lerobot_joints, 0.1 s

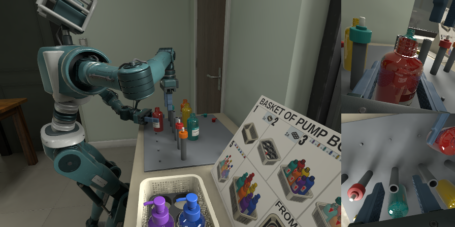R joints 77 85 -67 129 -84 98 -113, 322 -339 990, 0 1 -100, 37 93 1, 46. L joints 40 8 -95 100 -52 -36 -89, 339 -227 895, 51 -86 0, -86 -51 0, 53. Torso joints 379. Base. Camera -114 -1010 1241, 52 78 -34, 82 -57 -4
{"right_j1.pos": 77.1, "right_j2.pos": 84.6, "right_j3.pos": -67.1, "right_j4.pos": 129.4, "right_j5.pos": -84.3, "right_j6.pos": 98.2, "right_j7.pos": -113.1, "right_grip.pos": 41, "left_j1.pos": 40.2, "left_j2.pos": 7.7, "left_j3.pos": -95.0, "left_j4.pos": 100.5, "left_j5.pos": -51.6, "left_j6.pos": -36.5, "left_j7.pos": -88.8, "left_grip.pos": 48, "t1.pos": 379.5, "forward.pos": 0.0, "left.pos": 0.0, "turn_left.pos": 0.0}

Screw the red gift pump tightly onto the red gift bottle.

{"right_j1.pos": 75.9, "right_j2.pos": 90.8, "right_j3.pos": -66.8, "right_j4.pos": 127.1, "right_j5.pos": -84.5, "right_j6.pos": 96.9, "right_j7.pos": -128.5, "right_grip.pos": 41, "left_j1.pos": 40.2, "left_j2.pos": 7.6, "left_j3.pos": -95.0, "left_j4.pos": 100.5, "left_j5.pos": -51.6, "left_j6.pos": -36.5, "left_j7.pos": -88.8, "left_grip.pos": 39, "t1.pos": 379.5, "forward.pos": 0.0, "left.pos": 0.0, "turn_left.pos": 0.0}
